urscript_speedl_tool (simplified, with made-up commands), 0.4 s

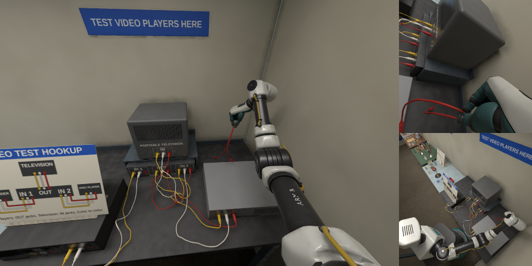R 195 369 626, 3 100 9, -90 -1 44, 0, tips 15 44 125, 17 50 125, 7 45 63, -10 43 56, -22 42 51. Base. Head -21 32. Camera 688, 0 56 83, 100 -1 0

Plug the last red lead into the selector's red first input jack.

speedl(in_tool([-0.007, 0.012, -0.065, -0.09, -0.09, 0.01]), a=5)
rq_move(255)
set_thumb([0.000, 0.000, 0.000])
set_index([0.000, 0.000, 0.000])
set_middle([0.000, 0.000, 0.000])
set_ring([0.000, 0.000, 0.000])
set_little([0.000, 0.000, 0.000])
set_base([0.000, 0.000, 0.000])
set_head([0.00, 0.00])
